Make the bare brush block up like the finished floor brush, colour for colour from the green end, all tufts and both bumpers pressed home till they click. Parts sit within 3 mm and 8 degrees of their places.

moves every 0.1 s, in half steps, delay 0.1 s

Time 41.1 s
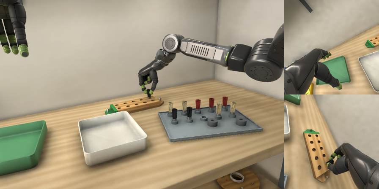C520 R504568445495600505410494542003t516534624i516557625m507546563r490543556l477542551e589529391 L433507364500600499556499417096t515512623i521394624m504394625r487393622l472396602e436470266

Rt502517495i503484494
R501494498t501515495i502486495
R501492496
hold
hold
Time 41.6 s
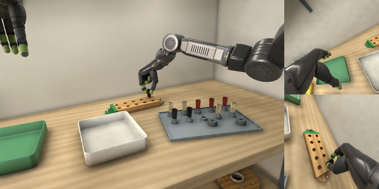C520 R504567445495600505410494542003t516534624i516558625m507546563r490543556l477542551e589529391 L433507364500600499556499417096t515512623i521394624m504394625r487393622l472396602e436469266

R501494498
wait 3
Rt501514495
hold
hold
R501498496
R501500498t501511497i502488496
R501500498t500504499i500496499
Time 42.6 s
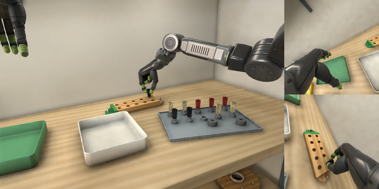C520 R504567445495600505410494542003t516534624i516558625m507546563r490543556l477542551e589529391 L433507364500600499556499417096t515512623i521394624m504394625r487393622l472396602e436469266

Rt500499500i500501500
Rt500499500i500501500
Rt500499500i500502500
Rt500498500i499502500
Rt500495500i499507500m500499502r500499502l500499501
Rt500494500m500498506l501498504
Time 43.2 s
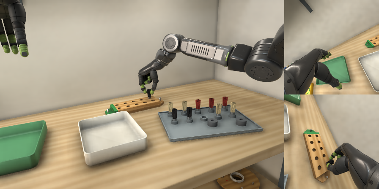C520 R504567445495600505410494542010t515530624i515563626m507545563r490543556l477542551e589529391 L433507364500600499556499417096t515512623i521394624m504394625r487393622l472396602e436469266

Rt500496500i500505500m500499504r500498506l501499503
Rm500499507r500499504l501498505
Rr500497504l500500503
Rm500500505r500498503l500500503
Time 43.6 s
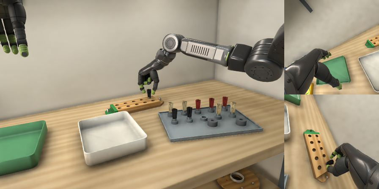C520 R504567445495600505410494542015t515526624i515568626m507543571r490540562l478540556e589529391 L433507364500600499556499417096t515512623i521394624m504394625r487393622l472396602e436470266

Rr500499503l500500502
Rm500500502
hold
Rr500501501l501500501
R501490496r500501501
R501478496r500501501
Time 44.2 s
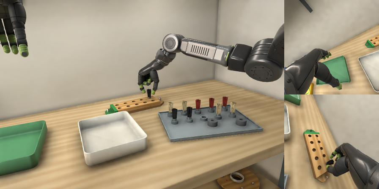C520 R504568445495600505410494542015t515526624i515568626m507543574r490540565l479540559e589529391 L433507364500600499556499417096t515512623i521394624m504394625r487393622l472396602e436470266

R503464497r500500501l500499501
R503456497
R512454489
R525456475
